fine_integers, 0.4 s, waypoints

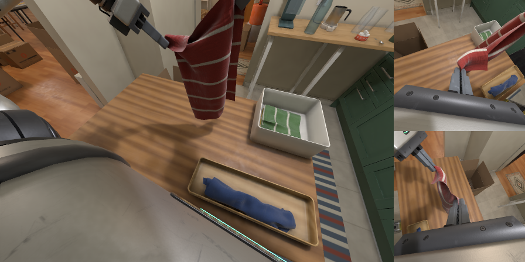R 462 125 1284, 27 62 -73, 94 -3 33, 2. L 408 304 1195, 54 -35 -76, -52 -85 2, 2. Base. Head 29 54. Camera 104 35 1340, 51 28 -81, 48 -88 0
46198,12527,128406,-18379,-20127,-10126,175,40761,30423,119504,26657,-7415,9743,210,0,0,0,4997,9479

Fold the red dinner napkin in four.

46311,13044,130797,-18799,-22240,-8438,0,41095,28399,116801,24340,-8621,11433,359,5,6,3,4997,9477
